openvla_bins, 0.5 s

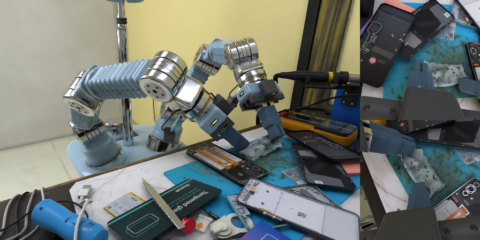R 132 50 560, 72 58 37, 19 35 -92, 0. L 217 29 585, 28 89 -35, -91 13 -40, 2. Camera 1031, 2 -94 -35

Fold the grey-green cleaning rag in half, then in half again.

142 113 121 127 144 132 0 128 128 128 128 128 128 1
